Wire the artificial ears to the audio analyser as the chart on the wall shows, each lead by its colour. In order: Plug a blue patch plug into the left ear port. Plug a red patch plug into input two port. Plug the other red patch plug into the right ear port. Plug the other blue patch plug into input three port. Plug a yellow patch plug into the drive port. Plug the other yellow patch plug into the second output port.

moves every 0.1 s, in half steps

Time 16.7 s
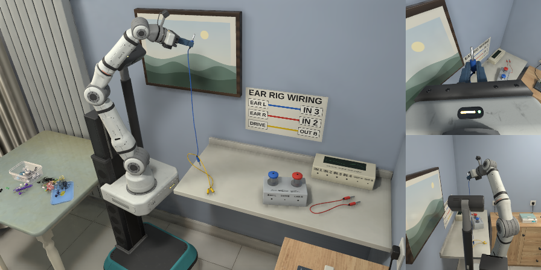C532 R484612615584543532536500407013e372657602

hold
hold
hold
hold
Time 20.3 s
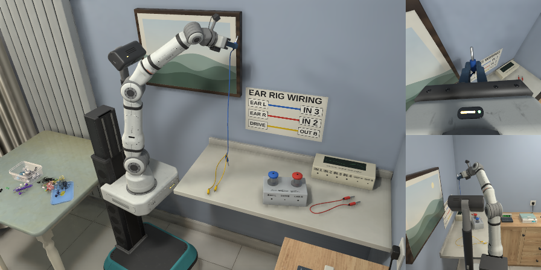C532 R531619623575543551556500417013e415653598

hold
hold
hold
R504504499
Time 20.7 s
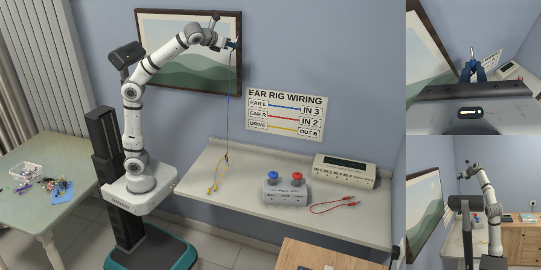C532 R531619623575543551556500417013e415653598

R511508497
R519512492500502500500
R523516490
R528522487502504501500
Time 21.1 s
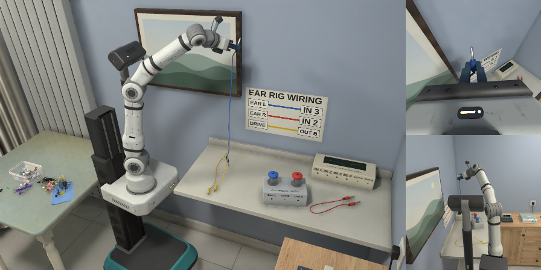C532 R535622622575543550556500417013e416653598

R536524482502504501500
R536524481500506500500
R537520479
R535516478501506498500
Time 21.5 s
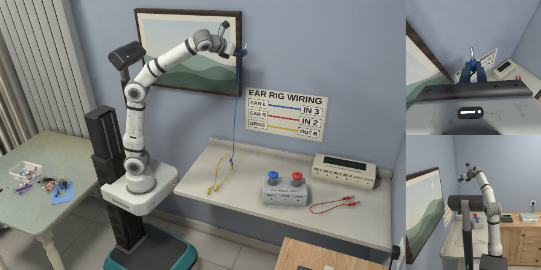C532 R542627618577543548553500415013e420654597

R538516475500506500500
R536514474500506500500
R538514473500506500500
R538512473500506500500
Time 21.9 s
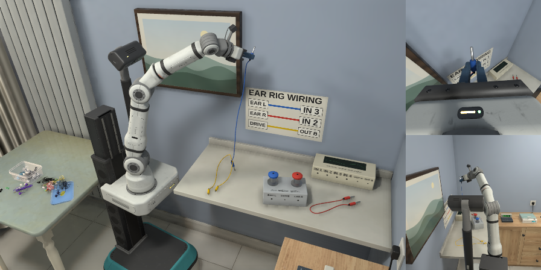C532 R550630613579543545550500413013e425655596

R539512471500506500500
R538508473
R538506473501504498500
R535506476500506500500
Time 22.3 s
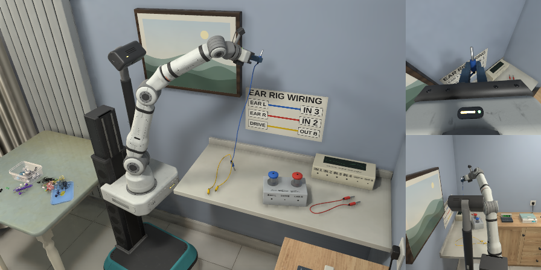C532 R558632607580542543547500412013e433657594

R528506478
R521502485
R515500489501502498500
R508500494
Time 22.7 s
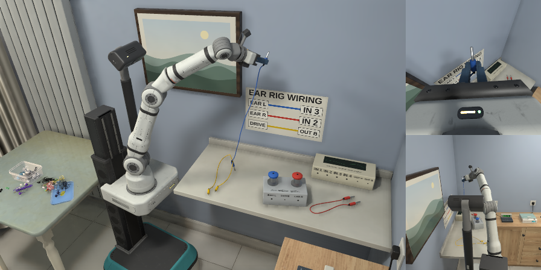C532 R563633604581542541545501411013e438659593

hold
hold
hold
R507500498500502500500
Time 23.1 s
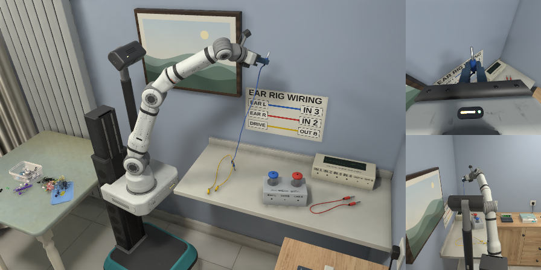C532 R563633603581542540544500410013e438659593

R514500495501504498500
R521502489501504496500
R526504486502506494500
R534504480502510492500
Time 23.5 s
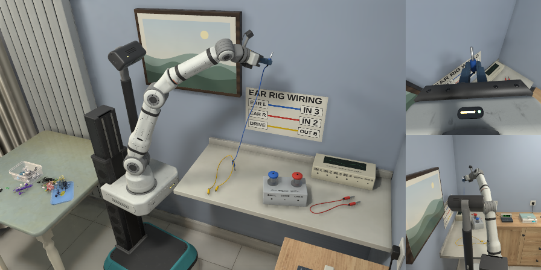C532 R567633601583540538542500409013e441660592

R541506478502512492500
R541506478504512491500
R542506476504512491500
R542506476503512490500
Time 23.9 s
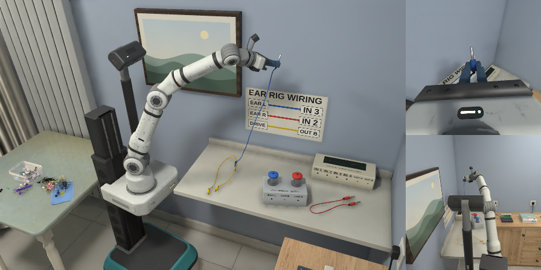C532 R576634597588534532534500406013e444662592

R542508474503512490500
R540510475502510492500
R538510475502510492500
R540510475503512490500
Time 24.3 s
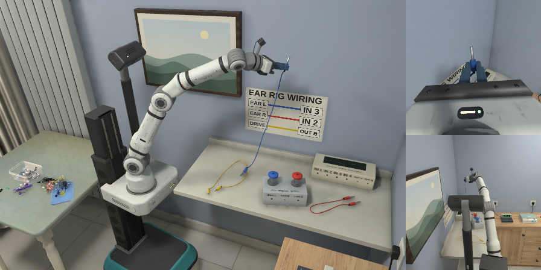C532 R583636592592529526528500404013e449664591

R541512478503512490500
R539512477503510490500
R537514477501510490500
R533514478500508492500
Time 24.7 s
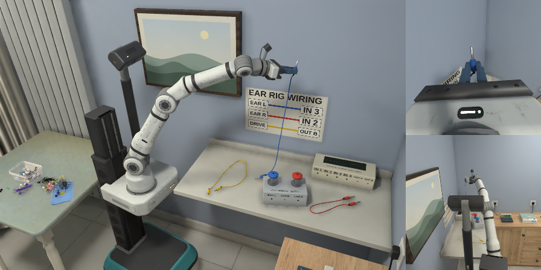C532 R592639587596522519519500402013e453667590

R527512482502508494500
R521510485501506496500
R515506489501504496500
R506502493
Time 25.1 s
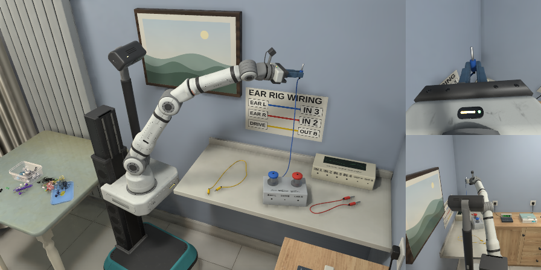C532 R597641584597518515515500401013e456669590

hold
hold
hold
hold
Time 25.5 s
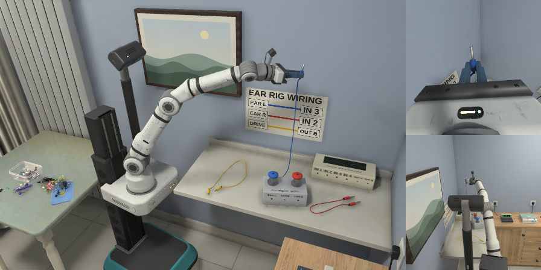C532 R597642583597518515515500401013e456669589

hold
hold
hold
hold
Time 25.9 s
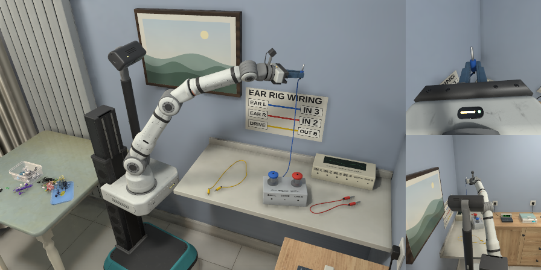C532 R597642583597518515515500401013e456669589

hold
hold
hold
hold
R496496501
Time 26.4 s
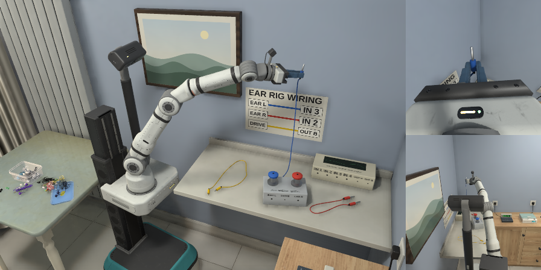C532 R597642583597518515515500401013e456669589

R489494501
R481492501
R474488504
R467484506
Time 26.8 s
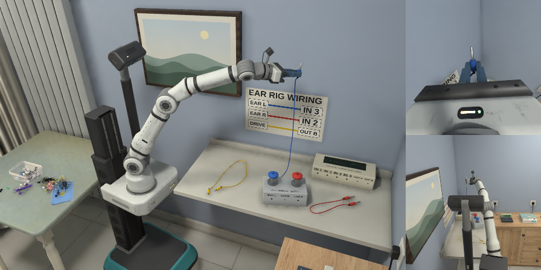C532 R594640584597518515515500401013e452666590

R463482507500498500500
R463480509
R464480509500498500500
R468480512500498500500
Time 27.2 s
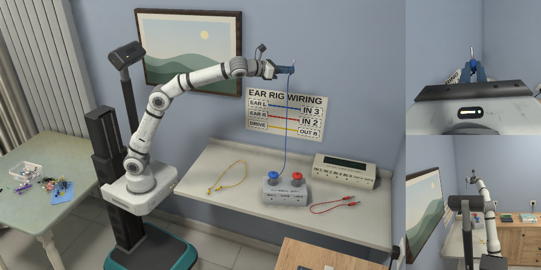C532 R587636585597518516516500401013e445662591

R469478515
R471474517500498500500
R472476520
R474476520500498500500
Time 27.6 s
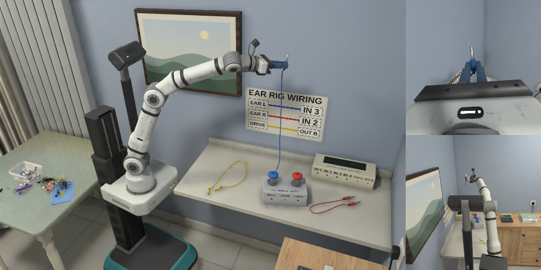C532 R581632588597518517517500401013e440660593

R476474521501496498500
R484470523501496498500
R489468526501496498500
R495470528501496498500
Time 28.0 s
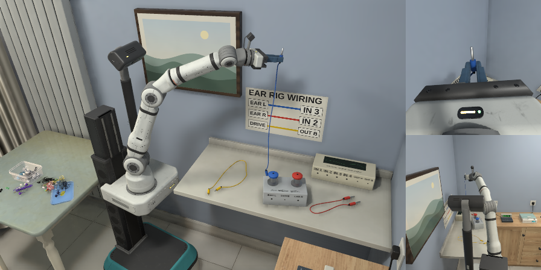C532 R577626593597517519519500402013e438659594

R498472531501496496500
R500476533501496496500
R502482540501494496500
R504490540501494498500
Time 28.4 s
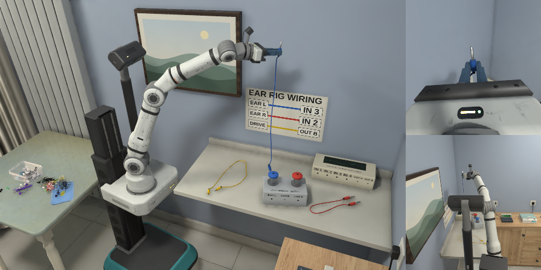C532 R577621600596514522523500403013e440660595

R504496540500494500500
R508500541500494500500
R508500539500492500500
R510502540500492500500
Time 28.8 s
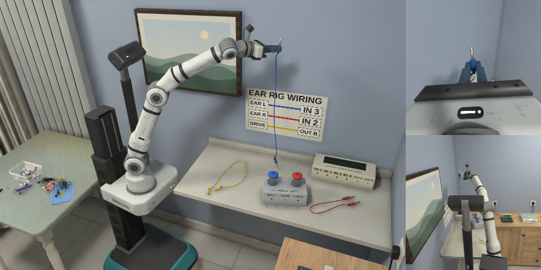C532 R578621607596514526526500403013e442661597

R506502539500492500500
R493506535499492502500
R480514528497490505500
R473522518496490509500
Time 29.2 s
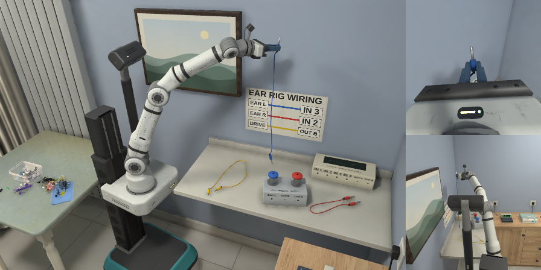C532 R577622616593516532533500405013e442661598

R472530513497492510500
R475534510497492510500
R475534510496492509500
R478536505496492509500
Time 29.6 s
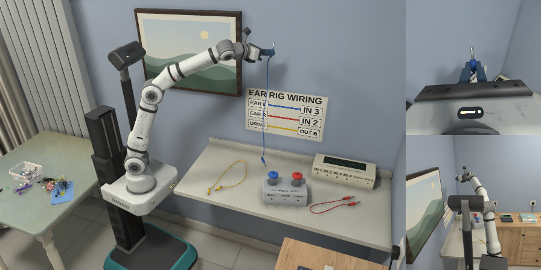C532 R572629618590523537538500408013e436658598

R480538505497494510500
R481538503495494511500
R481538503495492511500
R480538497495492511500
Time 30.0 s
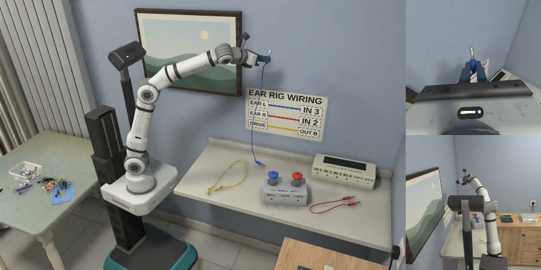C532 R568636619587530540542500409013e432657598

R479538492495492511500
R478538490493492511500
R476536488493492511500
R477534486494494509500
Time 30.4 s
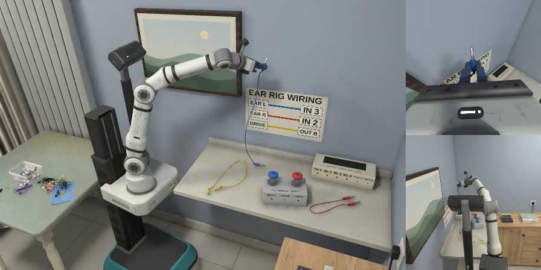C532 R563645617581538544548499412013e428656597

R477532486496494509500
R477532484496494509500
R476532481495494511500
R476530481493494511500
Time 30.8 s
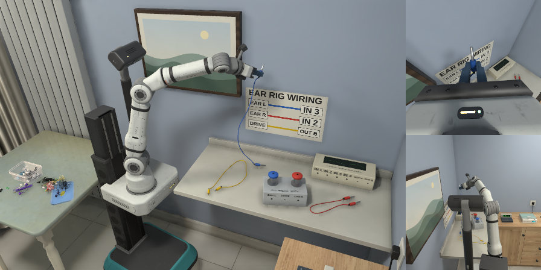C532 R558651613577545546552499414013e425655596

R478530482494494509500
R478530480496494509500
R476530479496494509500
R477528475496494507500
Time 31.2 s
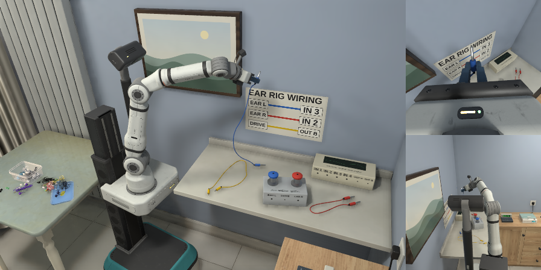C532 R554658609572551547555500417013e423655596

R477526475496494507500
R481522477496494507500
R486518482496496507500
R489514487497498505500
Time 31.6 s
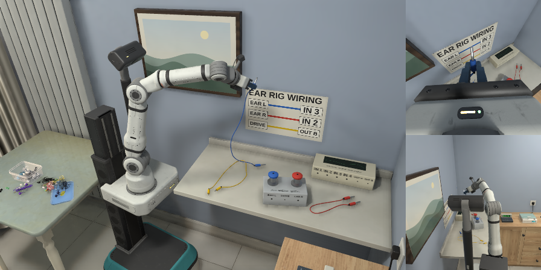C532 R550662605567556548558500419013e422655595

R492510490497498503500
R496504493
hold
hold
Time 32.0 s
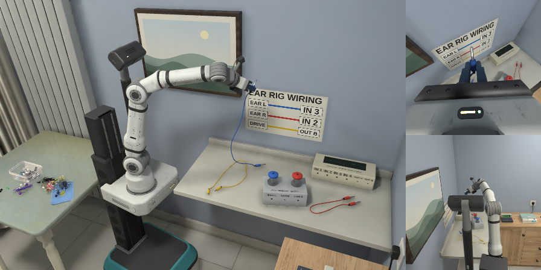C532 R549664603566558548559500419013e422655594

hold
hold
hold
hold
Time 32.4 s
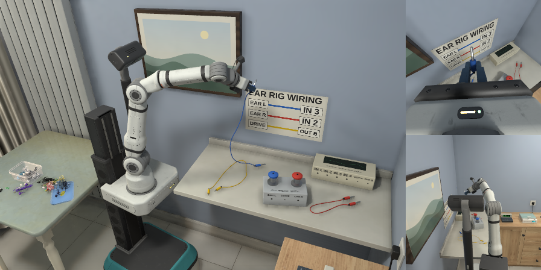C532 R549664603566558548559500419013e422655594

hold
hold
hold
hold
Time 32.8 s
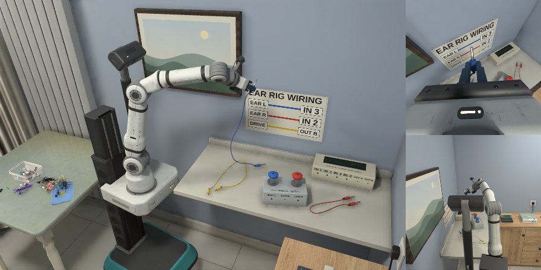C532 R549664603566558548559500419013e422655594

hold
R499506498499498502500
R498514493497496503500
R499526487494494507500
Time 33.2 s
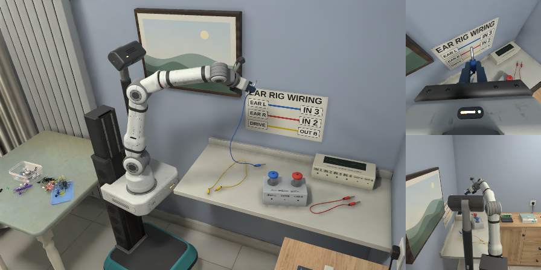C532 R549665603565558549560500420013e423655594

R498534483492492508500
R498544475489490510500
R496554468489490512500
R495566464486486515500
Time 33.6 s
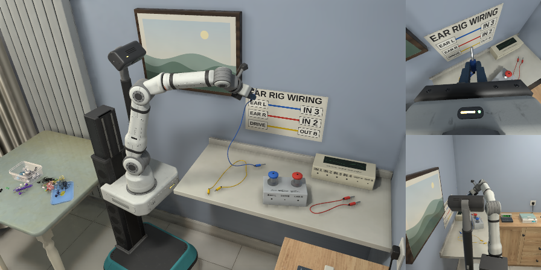C532 R549674598557566548565499424013e427656592

R494572459485484517500
R495574455483484516500
R493574455483484516500
R493572457483484518500
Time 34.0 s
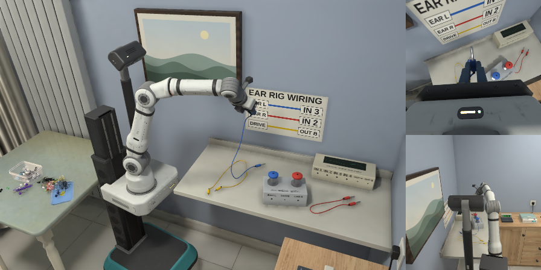C532 R548687590546576547573498431013e433658589

R493572455483484518500
R492570450483482516500
R490568450483482516500
R488568449482484514500
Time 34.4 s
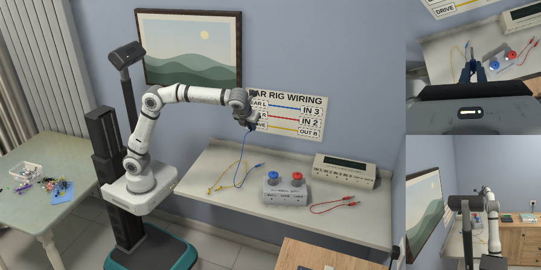C532 R546702580530586542581500441013e441661585

R488568449480484511500
R485566448481484509500
R483566446483486508500
R483566446483486508500
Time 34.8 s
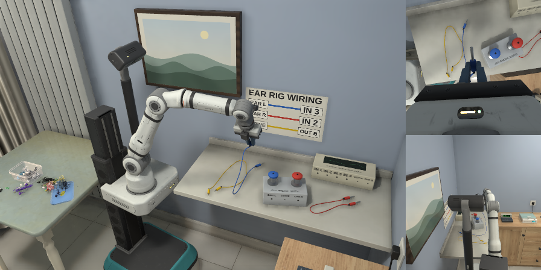C532 R543718568518593532588500452013e445664582

R482566444481486508500
R484564444481484508500
R486562443481484508500
R488562443483484510500
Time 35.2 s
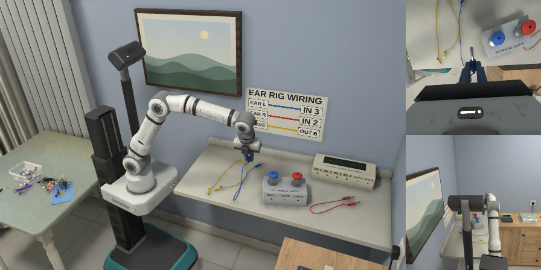C532 R540732557510597522593499462013e448666579

R490564444483486510500
R494562445481486508500
R496560445484486506500
R502560447486486505500
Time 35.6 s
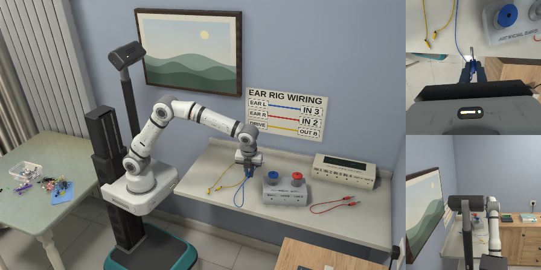C532 R538745545502599511596501472013e453670576

R507560448489488503500
R508556453489490501500
R509548459492490500500
R507540465494492500500
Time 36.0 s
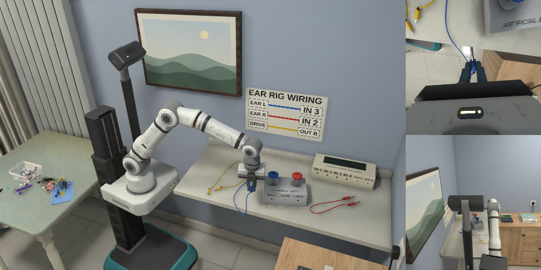C532 R540755536500600504598501479013e459675572

R508532471494494500500
R506524479496496501500
R504516485496496501500
R503510490
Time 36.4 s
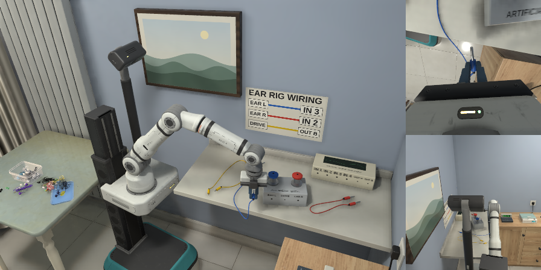C532 R541762530499600500599501484013e462678569

hold
hold
hold
R504502499
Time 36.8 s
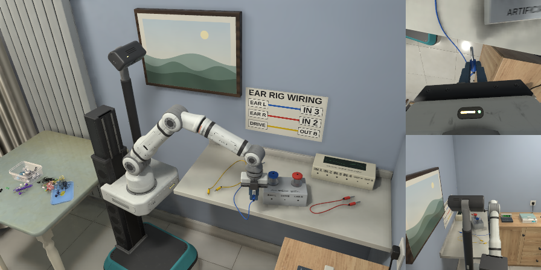C532 R542763530499600500599501484013e462678569

R509506496
R517514492
R523518492
R529522491
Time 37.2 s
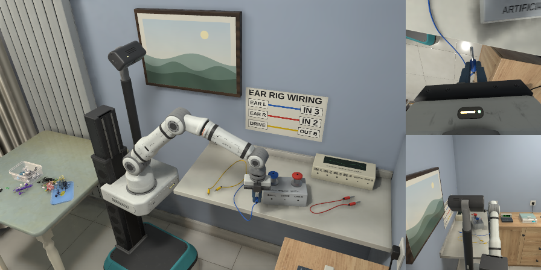C532 R545766528499600500599501484013e465681568

R536524491
R539530492
R544536497
R546538506
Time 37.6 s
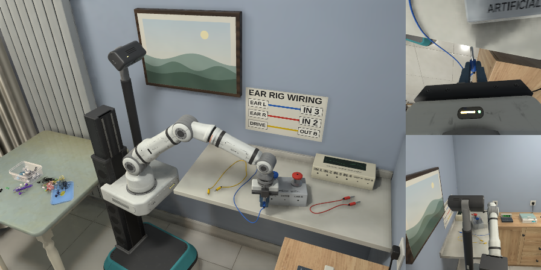C532 R553771527499600500599501484013e472689565

R544538512
R536534520
R527530524
R521522524501500498500
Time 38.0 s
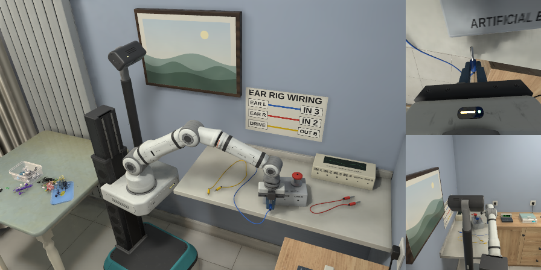C532 R560779531499600500599501484013e478696566

R515516522
R510510517
R507508512
R504504507
